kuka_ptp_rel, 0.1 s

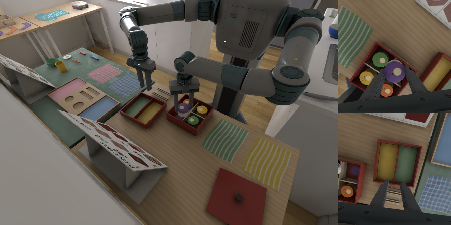R joints 83 53 -82 112 -94 94 -126, 561 -298 159, 0 0 -100, 8 -100 0, 35. L joints 86 9 -92 97 -95 88 -47, 545 -64 120, 0 1 -100, 70 -71 0, 58. Torso joints 676. Base. Camera 1027 232 722, -52 -42 -75, -60 80 -3

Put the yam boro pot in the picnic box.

L: PTP_REL {A1 -0.57, A2 -0.92, A3 -0.41, A4 -0.43, A5 -0.59, A6 -0.36, A7 0.55}
L: GRIP(53.4)
